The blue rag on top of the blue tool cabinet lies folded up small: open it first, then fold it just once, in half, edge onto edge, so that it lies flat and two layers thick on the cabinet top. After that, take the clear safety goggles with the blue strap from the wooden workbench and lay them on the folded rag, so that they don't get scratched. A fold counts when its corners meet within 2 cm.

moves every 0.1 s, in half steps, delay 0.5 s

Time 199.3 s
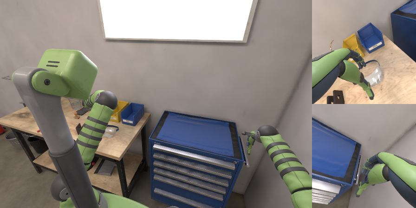C528 R639664410504600507548492587050t514508646i523574644m506573644e608628291 L389674494499600495474495404079t515506644i523412644m507412644e437581408

L499512503
L500530506
L501556513
L502576516
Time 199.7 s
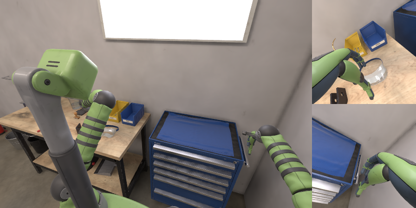C528 R639663410504600507548492587050t514508646i523574644m506573644e608628290 L386674495499600495475495403079t515506644i523412644m507412644e436582409

L502588516e500544545
L501590515
L499580509
L497570503
L497556499
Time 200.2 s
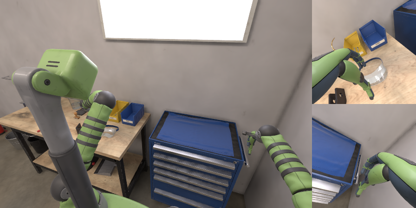C528 R639663410504600507548492587050t514508646i523574644m506573644e608628290 L387679496499600495474495403079t515506644i523412644m507412644e435584412

L499544498
L497528499
hold
hold
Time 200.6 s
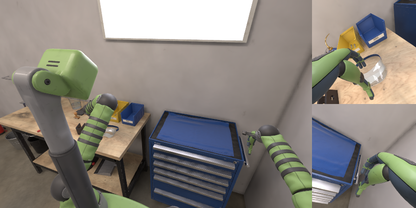C528 R639663410504600507548492587050t514508646i523574644m506573644e608628290 L387693498499600495475495403079t515506644i523412644m507412644e435591419

hold
hold
Lt500495501i500505500m500505500
hold
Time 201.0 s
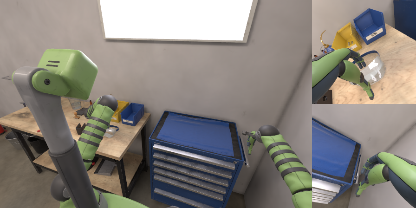C528 R639663410504600507548492587050t514508646i523574644m506573644e608628290 L387700498499600495475495403079t515506644i523412644m507412644e434593421

Lt500495501i500505500m500505500
Lt500495501i500505500m500505500
Lt500495501i500505500m500505500
Lt500495501i500505500m500505500
Lt500495501i500505500m500505500
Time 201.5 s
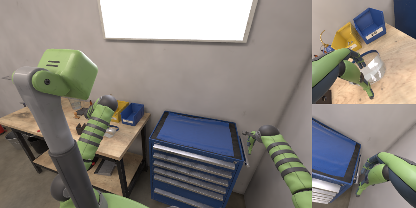C528 R639663410504600507548492587050t514508646i523574644m506573644e608628290 L387701498499600495475495403072t515503644i523416644m507415644e434593421

Li500505500m500505500
Lt500501500i500505500m500501500
Lt500498500i500502499m500501499
Lt500491502i500504499m500502499
